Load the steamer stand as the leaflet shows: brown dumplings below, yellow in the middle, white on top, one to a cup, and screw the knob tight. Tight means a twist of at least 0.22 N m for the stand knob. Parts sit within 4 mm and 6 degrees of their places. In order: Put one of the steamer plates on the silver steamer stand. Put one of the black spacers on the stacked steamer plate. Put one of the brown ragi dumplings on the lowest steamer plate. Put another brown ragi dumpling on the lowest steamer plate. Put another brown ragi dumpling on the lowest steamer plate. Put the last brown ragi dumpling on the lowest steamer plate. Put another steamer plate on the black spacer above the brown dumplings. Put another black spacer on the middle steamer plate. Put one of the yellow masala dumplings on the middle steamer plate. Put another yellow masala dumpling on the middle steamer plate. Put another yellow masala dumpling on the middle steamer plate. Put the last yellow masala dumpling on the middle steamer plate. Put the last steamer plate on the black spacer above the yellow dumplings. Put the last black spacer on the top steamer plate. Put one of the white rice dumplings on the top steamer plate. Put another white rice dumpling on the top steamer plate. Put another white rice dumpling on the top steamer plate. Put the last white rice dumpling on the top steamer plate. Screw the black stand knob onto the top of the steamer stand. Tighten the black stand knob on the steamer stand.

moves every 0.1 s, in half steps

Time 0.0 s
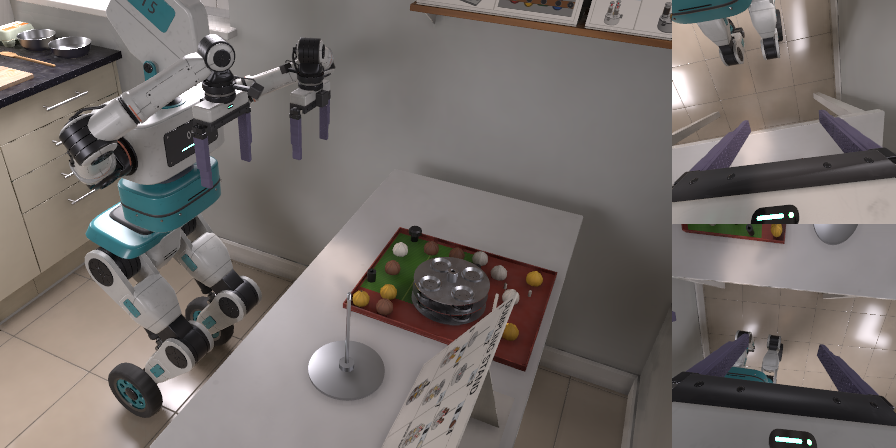C534 R441666550501600500451500413128e380633522 L483690627500600500548500588128e487654695

hold
R500496500 L500496500
R500488500e500488500 L500486500e500488500
R500474500e499474498 L500474500e500474500
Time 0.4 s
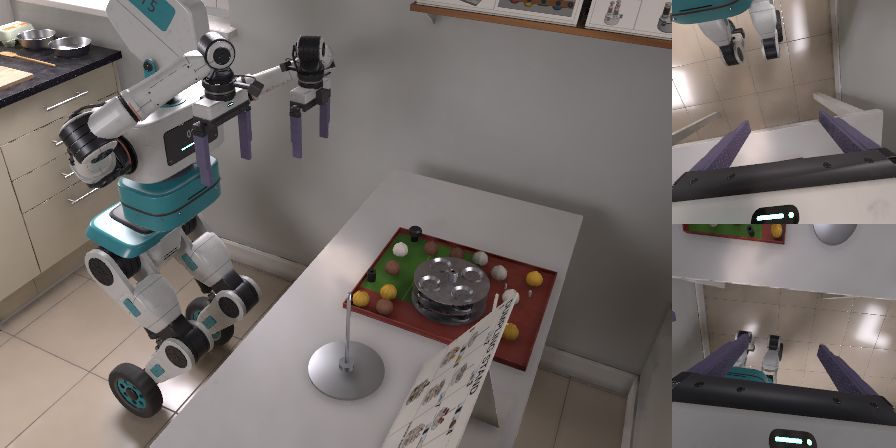C534 R441664550501600500451500413128e380632522 L483688627500600500548500588128e487653695

R500462500e500462500 L500464500e500462500
R500454500e501458502 L500454500e499456498
R500448500e502456503 L500448500e499454498
R500454500e501456502 L500454500e499456498
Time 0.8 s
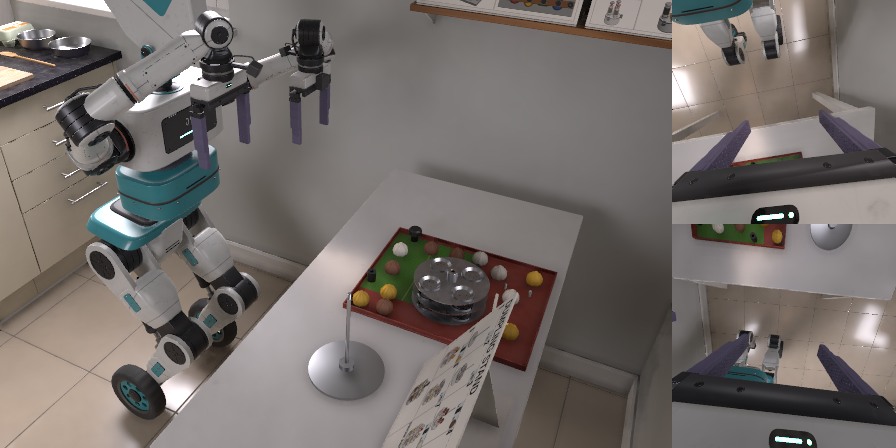C534 R441653550501600500451501413128e381623522 L483677627500600500548500588128e486643695

R500460500e500458500 L500460500e500460500
R500462500e500460500 L500460500e500460500
R500460500e500460500 L500460500e500460500
R500458500e500458500 L500460500e500460500
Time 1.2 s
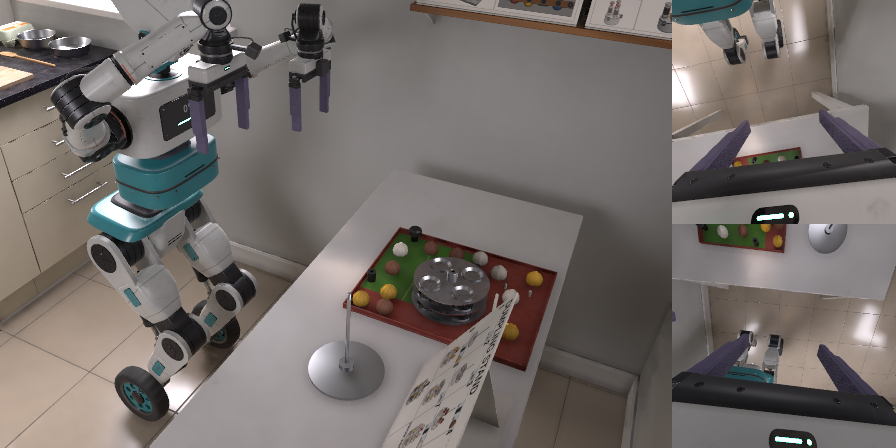C534 R441644550501600500451500413128e380614522 L483668627500600500548500588128e486634695

R500458500e500458500 L500460500e500460500
R500460500e500460500 L500460500e500460500
R500462500e500462500 L500462500e500460500
R500462500e500462500 L500462500e500460500
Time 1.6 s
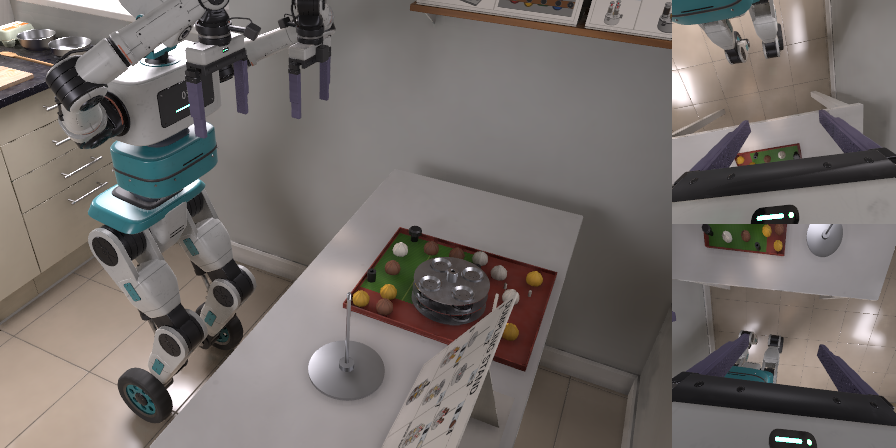C534 R441635550501600500451500413128e380605522 L483660627500600500548500588128e486625695

R500464500e500462500 L500462500e500462500
R500464500e500462500 L500462500e500462500
R500464500e499462498 L500464500e500464500
R500470500e498464497 L500470500e501466502
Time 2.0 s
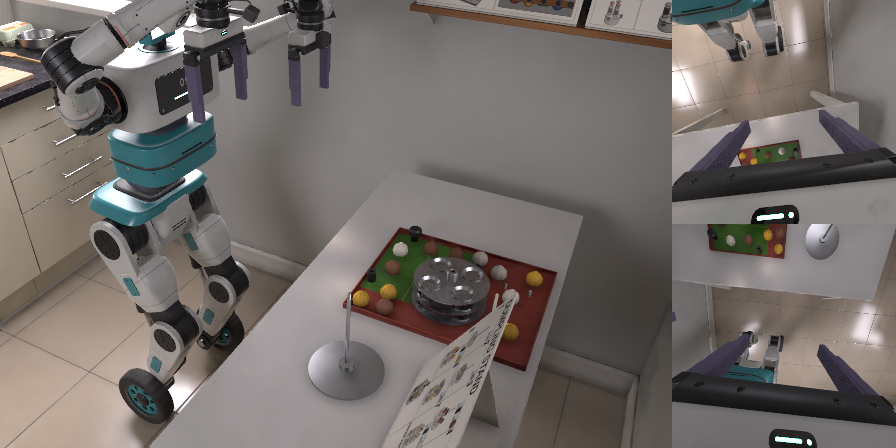C534 R441627550501600500451500413128e380597522 L483651627500600500548500588128e487617695

R500482500e498474494 L500482500e502474503
hold
hold
hold
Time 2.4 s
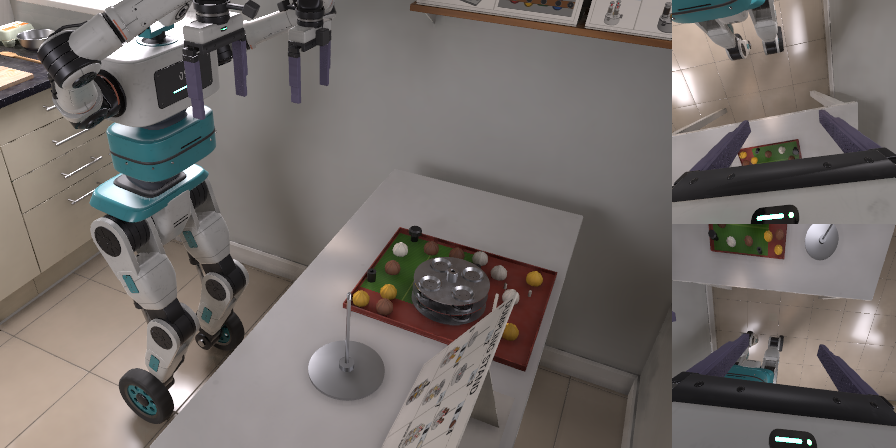C534 R441626549501600500451500413128e380593521 L483650627500600500548500588128e487614695

hold
hold
B500500498
B500500491
B500500479
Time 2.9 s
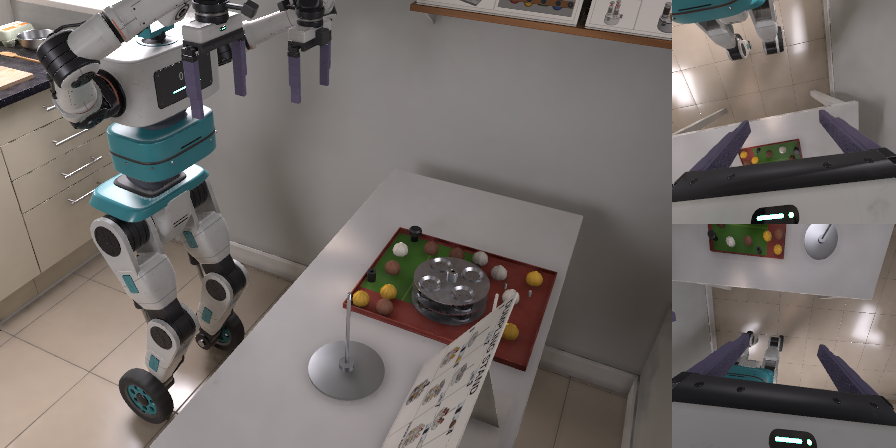C534 R440626549501600500450500413128e379593521 L483650626500600500549500587128e487614694

B500500465
B500500453
R497500500 L498500497 B500500443
R497500500 B500500436
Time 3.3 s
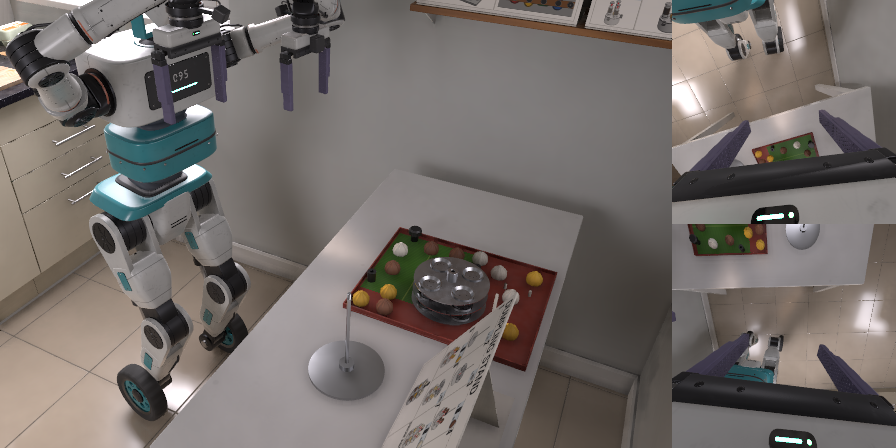C534 R427626541501600500439500421128e363593522 L481650611500600500561500580128e494614678

B500500430
B500500427
B500500427
L502498499 B500500429
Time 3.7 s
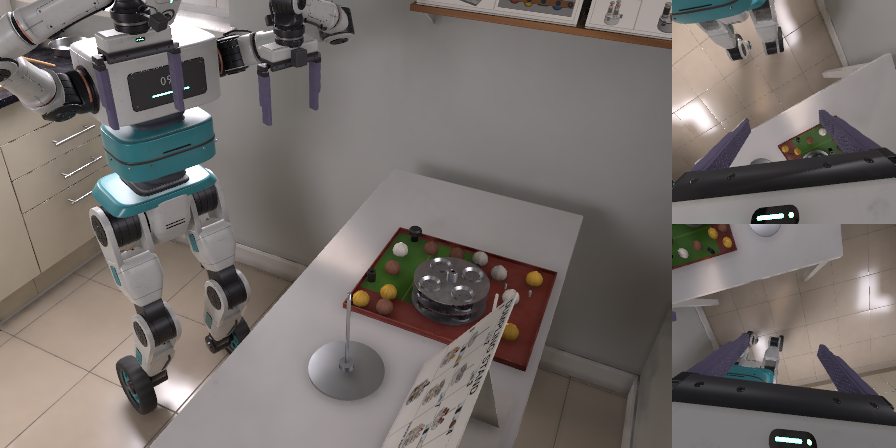C534 R405626531501600500423501436128e338593527 L472650588500600500577500564128e500614650

R500498500 B500500434
L500500500 B500500441
B500500451
R501500502 L501500502 B500500462
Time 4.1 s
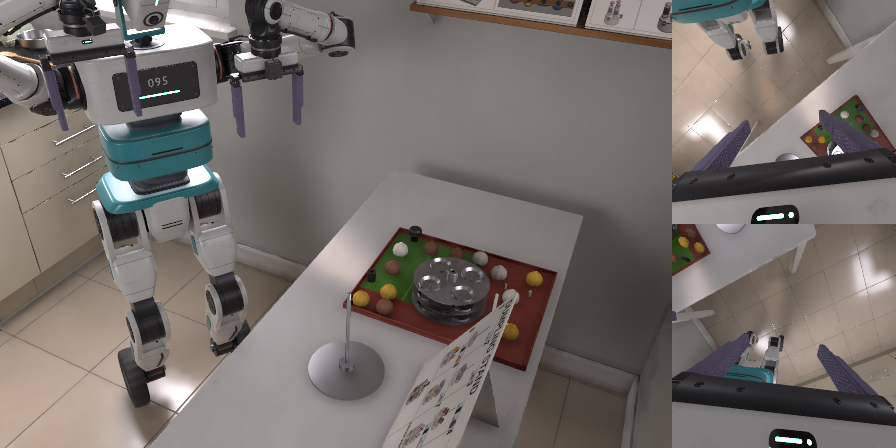C534 R387626528501600500414501450128e318593536 L462650572500600500586499551128e500614627

B500500474
B500500488
R503500500 L502500503 B504500497
B513500501
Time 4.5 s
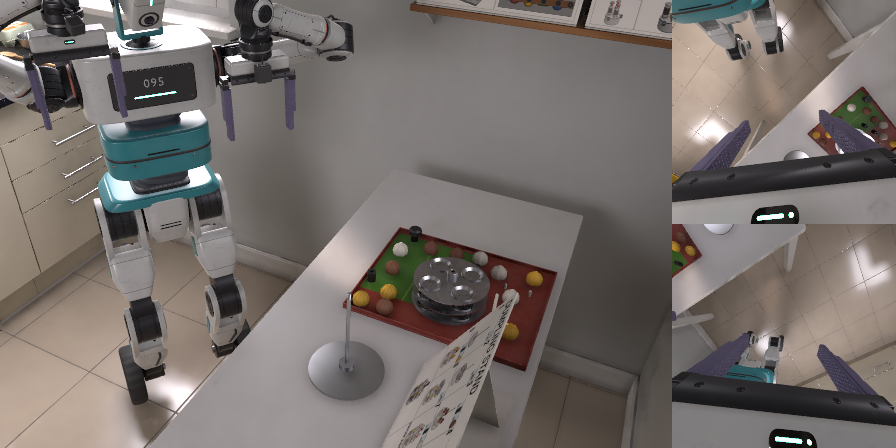C534 R380626527501600500410501456128e314593538 L458650567501600500589499545128e500614621

B524500501
B536500500
B546500499
B553500499
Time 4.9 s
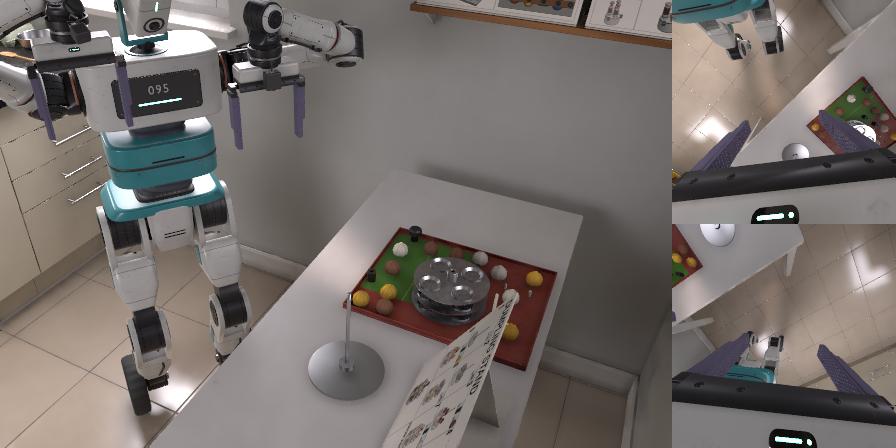C534 R386626514501600499410500455128e320593525 L465650554501600500589500545128e506614608

B559500500
B563500500
B565500500
B564500500
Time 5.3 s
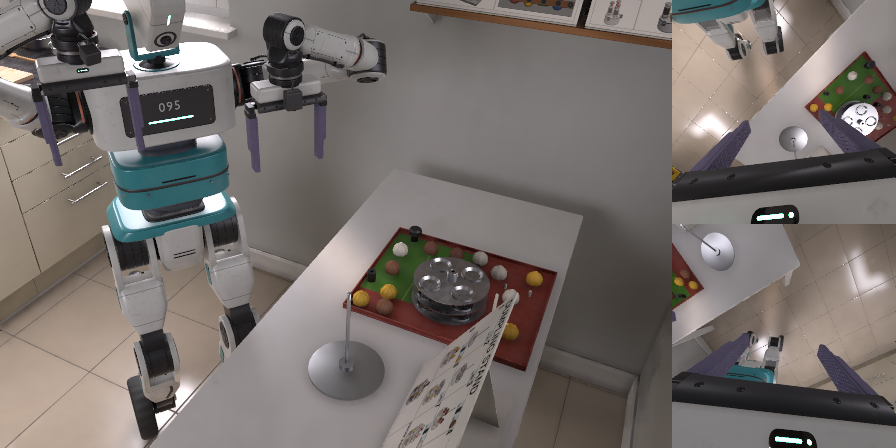C534 R399626489501600500410500455128e332593500 L477650529500600500589500545128e519614583

B561500500
B556500500
B550500500
B541500500
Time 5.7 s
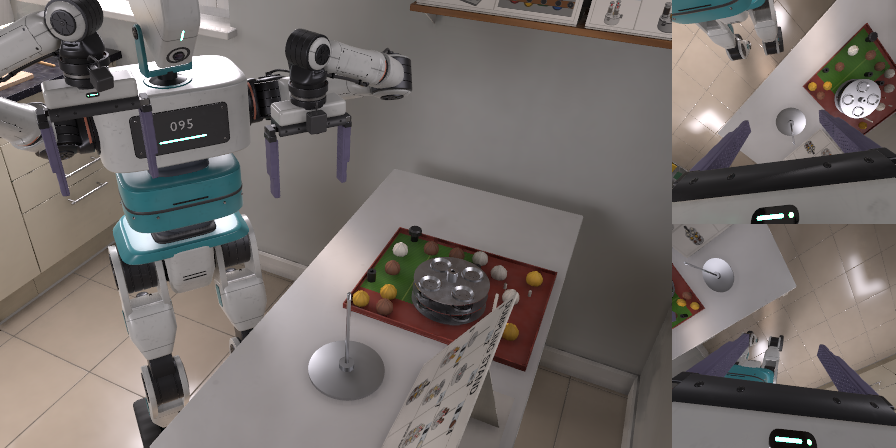C534 R410626466501600500410500455128e344593478 L489650506500600500589500545128e530614561

B531500500
B521500500
hold
hold
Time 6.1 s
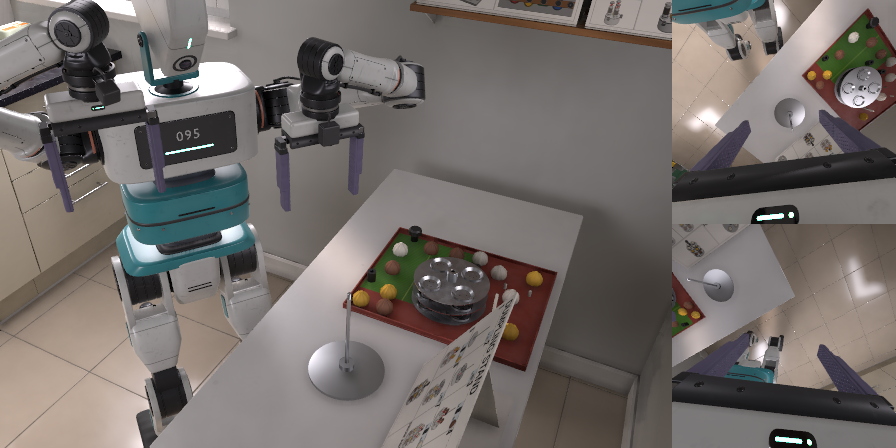C534 R415626457500600500410500455128e348593469 L493650497500600501589500545128e534614552

hold
hold
hold
hold
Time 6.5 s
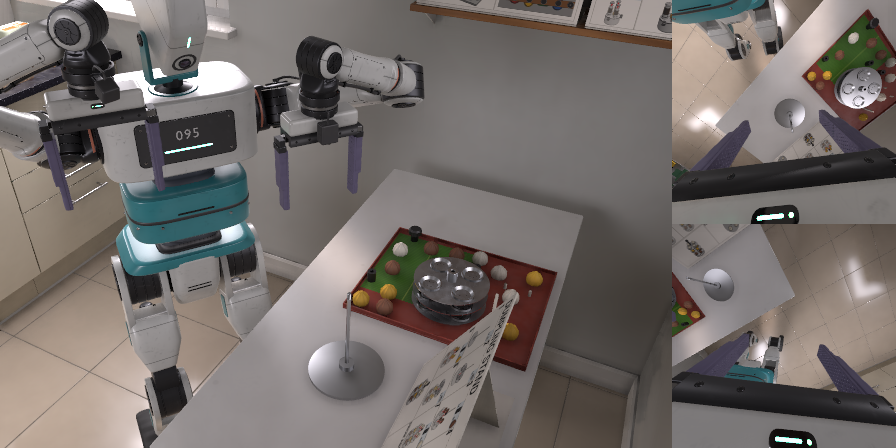C534 R414626458501600500410500455128e348593469 L493650498500600500589500545128e534614552

hold
R497510500 L501502502500496500500
R496524498e484502502 L505506504501492502497e503492510
R493538497e476500505 L512510506503484500500e504486522
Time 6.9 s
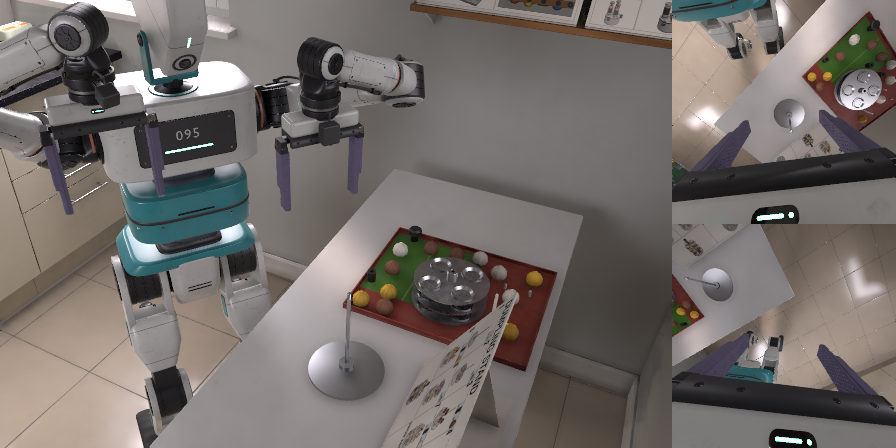C534 R414628458501600500410500455128e347594469 L493650498500600500588500547128e534613553

R490546497e474504504 L515512511503478500493e505484528
R489550495 L519516513504472502500e508488531
R488550494 L523518511504468505491e509490533
R490550493 L525520511504464505500e509490536
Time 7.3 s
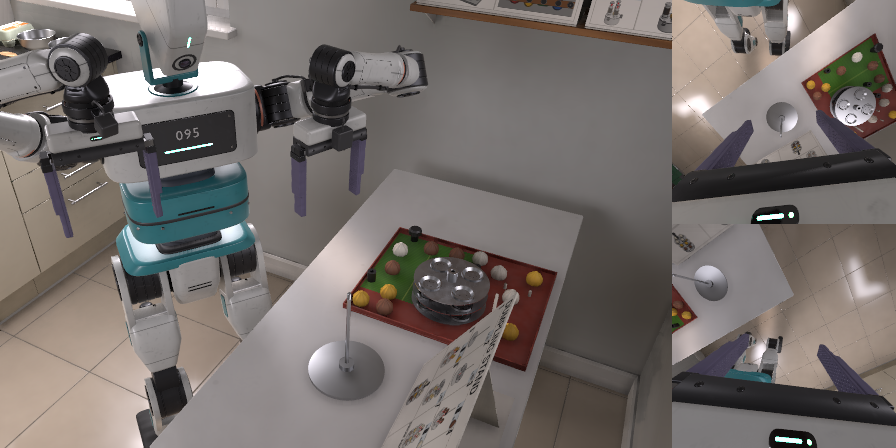C534 R411639457501600500410500455128e341596469 L497654501498600503576500565118e536610560

R490550493 L525520514505464504496e507492534
R490550493 L524520517502464503500
R489550495 L523522515502464503497
R491552494 L525522514504466505500
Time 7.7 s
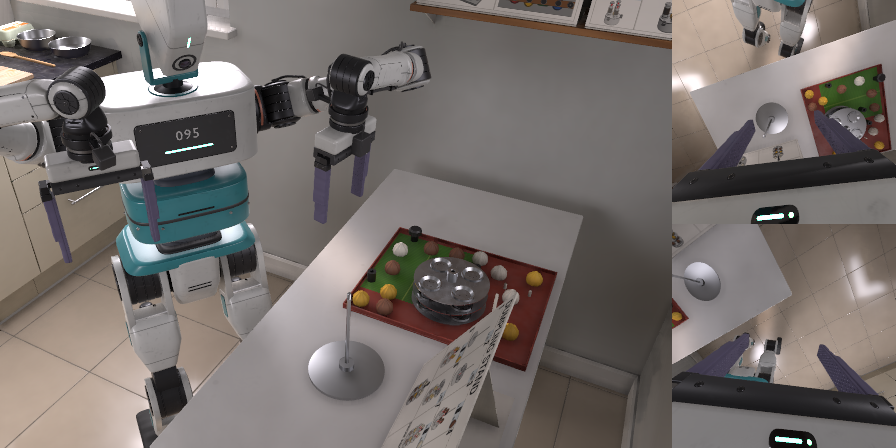C534 R409650455501600500410500455128e337602467 L503659504494600504555500583111e538611567

R490550493e483518497 L524522512504466505496
R491550491 L524522510504464505500
R490548493 L524522510502464506497
R488550494 L524522512501464504500e509512533
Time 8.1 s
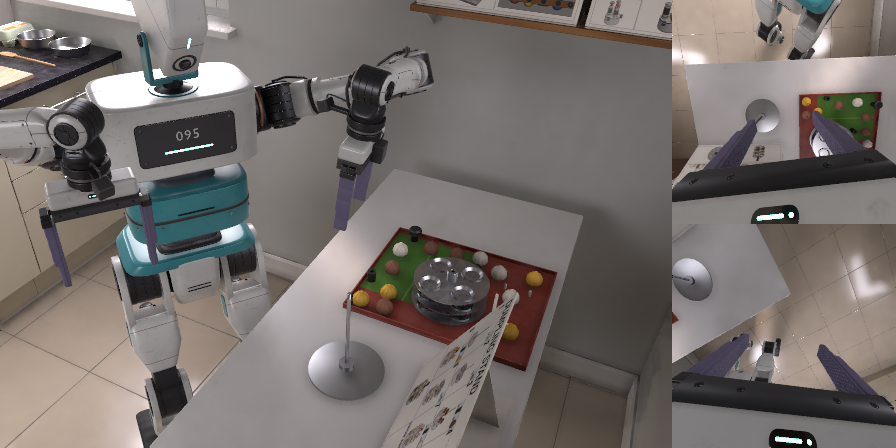C534 R407662454501600500410500455128e333606466 L508663506488599504531500595104e541615572

R489550495 L523522515501466504496
R491550494 L523520515501466504500
R491552494 L525522514502464506496
R490552493e486516498 L525522511500464507500
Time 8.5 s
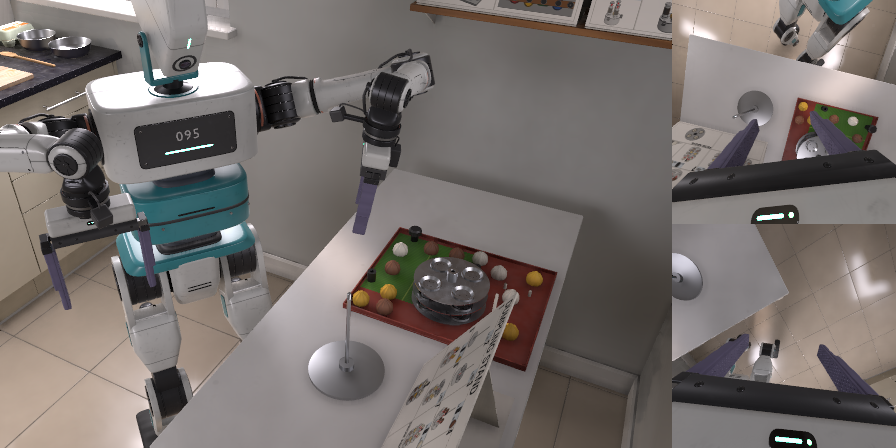C534 R405673452501600500410500455128e331612464 L513668509484599501504500600096e543619580

R487552492 L525522511499466506497
R488550494 L525522511501466504500
R488550494 L525522511501464504496
R490550493 L527520510498464504500
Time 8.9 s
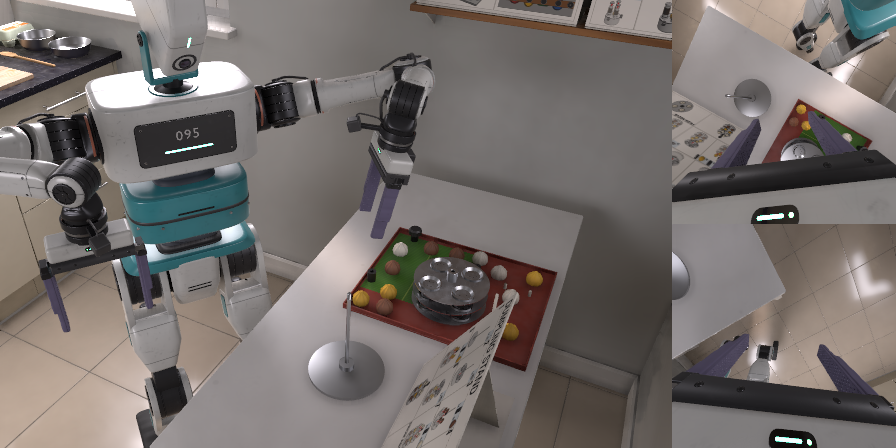C534 R403683451501600500410500455128e328616464 L518673511480598497480499598089e544623587

R490548493 L527520510498464504497
R488550494 L525522511499466506500
R488552494500498500500 L524522510496466505496
R491550494e494514499 L526522508496464505500
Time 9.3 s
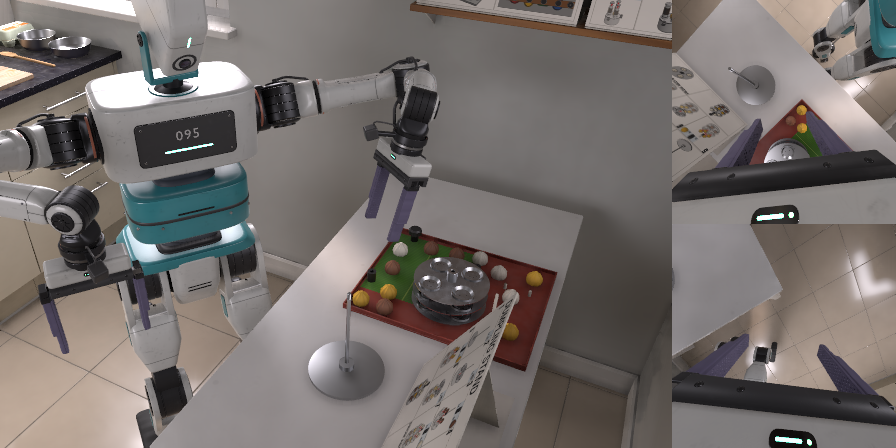C534 R400696449501600500411500455128e326621463 L525678514478597488452500587082e544628596

R492548496 L527520510498464504497
R493538497 L528520512498464504500
R494530499 L527520510495466504496
R496514498 L527522510495466504500
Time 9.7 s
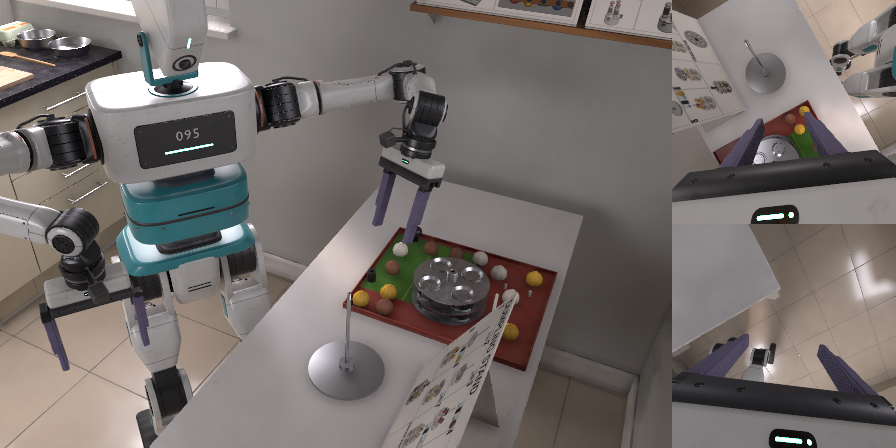C534 R398705449501600500411501455128e325624463 L531682516479596480430500571075e543633604

R499504498 L526522508495464504497
L527522510497464502500
L527520510497466502496
L529522509495464504500
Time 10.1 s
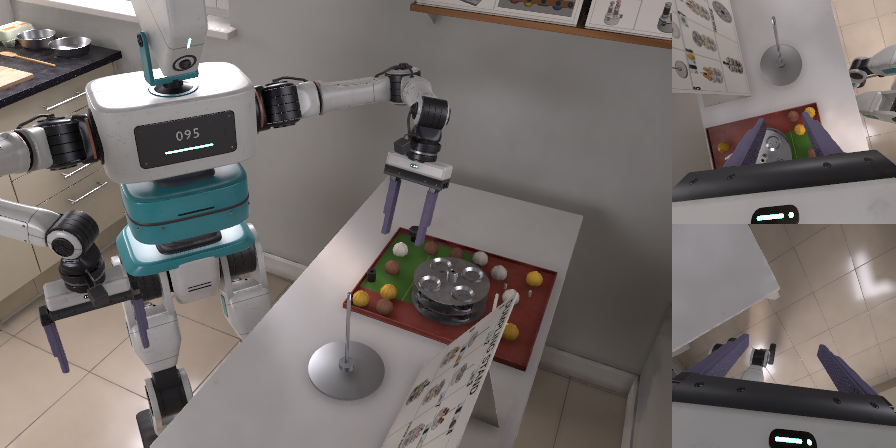C534 R398705448501600500411501455128e325624463 L537687518483595472413499549068e541637611

L528524512494464502497
L528522512494466502500
L530520511496466501496
L530520511496464501500
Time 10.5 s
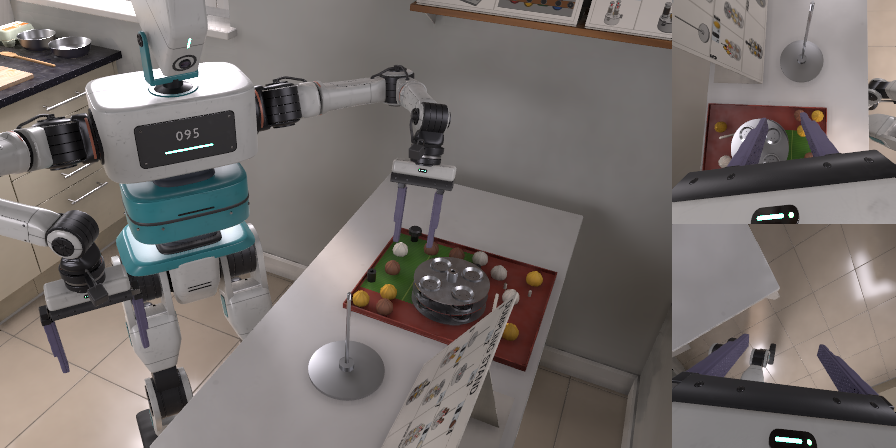C534 R398705448501600500411501455128e325624463 L544692520491593464403499524061e538641618

L530520511496464501500
L531520512496464501500e483520524
L531520512494464499500
L530520511493464500500
